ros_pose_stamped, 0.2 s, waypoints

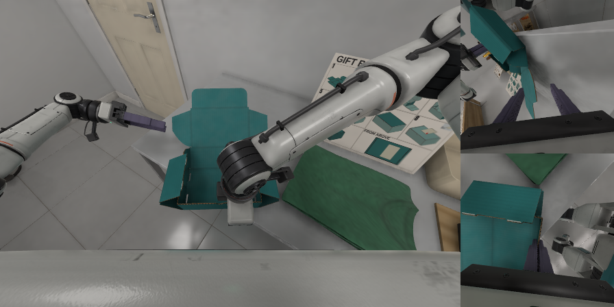R 281 -16 50, 10 1 -100, -99 -3 -10, 2. L 548 248 99, 5 -92 -39, 54 36 -76, 70. Base. Head 0 54. Camera 143 0 497, 58 0 -81, 0 -100 0
right_pose: {position: {x: 0.2807, y: -0.0162, z: 0.0501}, orientation: {x: -0.717, y: 0.695, z: -0.033, w: 0.038}}
right_gripper: {position: 0.0025}
left_pose: {position: {x: 0.5475, y: 0.2485, z: 0.0993}, orientation: {x: 0.223, y: 0.805, z: -0.521, w: 0.177}}
left_gripper: {position: 0.0705}
base: {forward: 0.0000, left: 0.0000, turn_left: 0.000}
head: {pan: 0.001, tilt: 0.948}

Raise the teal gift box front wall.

right_pose: {position: {x: 0.2809, y: -0.0164, z: 0.0500}, orientation: {x: -0.716, y: 0.696, z: -0.034, w: 0.036}}
right_gripper: {position: 0.0000}
left_pose: {position: {x: 0.5486, y: 0.2325, z: 0.0952}, orientation: {x: 0.225, y: 0.802, z: -0.525, w: 0.175}}
base: {forward: 0.0000, left: 0.0001, turn_left: 0.000}
head: {pan: -0.001, tilt: 0.948}
